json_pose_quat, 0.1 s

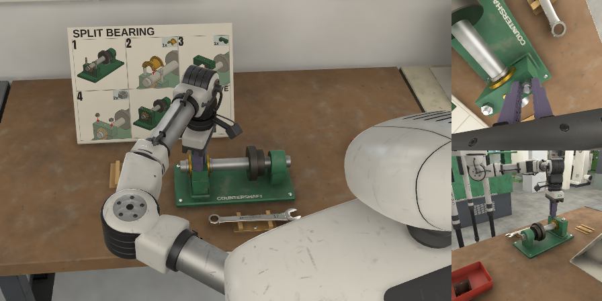R 794 12 998, 0 1 -100, -79 61 0, 16. Camera -80 343 1908, 67 -30 -68, -39 -92 3
{"arm": {"position": [0.794, 0.012, 0.998], "rotation": [0.002, -0.440, 0.898, 0.002], "gripper": 0.016}}

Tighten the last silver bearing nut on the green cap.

{"arm": {"position": [0.793, 0.012, 0.998], "rotation": [0.000, -0.202, 0.979, -0.001], "gripper": 0.000}}
